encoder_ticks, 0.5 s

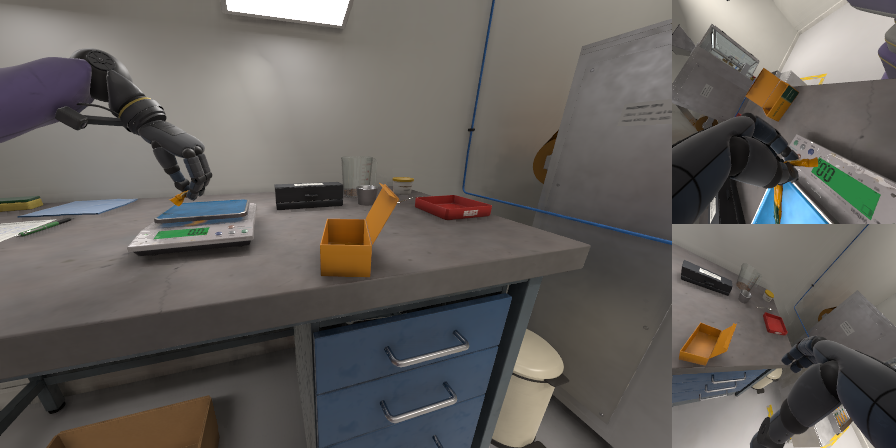R joints 125 11 -77 102 -98 103 -91, 445 11 319, 0 0 -100, 100 0 0, 83, tips 17 -11 104, 26 92 107, 7 92 107. L joints 37 65 -2 89 94 -90 -65, 489 484 113, 18 8 -98, -39 92 0, 0, tips 17 -32 107, 26 -46 108, 7 -46 108. Torso joints 279. Camera 246 48 190, 83 47 -32, 49 -87 0
3476,2177,1177,3213,937,3222,1011,83,17,-11,104,26,92,107,7,92,107,2471,2787,2025,3055,3123,1020,1312,0,17,-32,107,26,-46,108,7,-46,108,279

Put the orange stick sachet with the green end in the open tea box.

3476,2177,1177,3213,937,3222,1012,83,17,-11,104,26,92,107,7,92,107,2693,2635,1843,3033,3076,917,1492,0,17,-42,104,26,-39,105,7,-41,106,279
